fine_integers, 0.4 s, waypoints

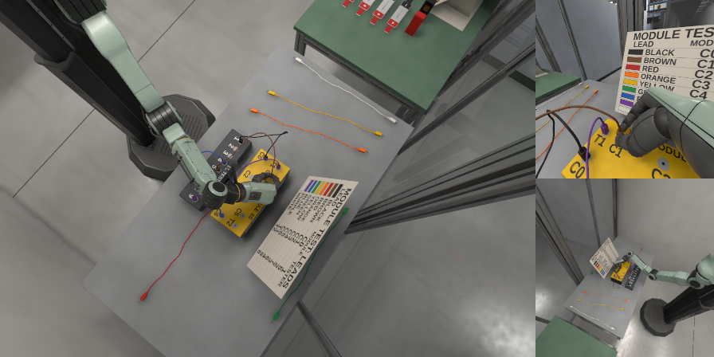R 719 -249 130, 8 62 -78, 99 -12 1, 0, tips 20 42 148, 22 68 150, 8 54 76, -14 52 67. Base. Camera 781 -509 1289, -6 21 -98, 96 29 0
71910,-24910,13037,-19515,-17418,-6878,6,2036,4214,14817,2178,6821,15017,811,5437,7562,-1353,5228,6737,0,0,0

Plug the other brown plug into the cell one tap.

71689,-24736,11940,-19508,-17393,-6834,0,2432,7539,13369,2858,3337,13314,808,5438,7577,-1351,5225,6746,9,0,6
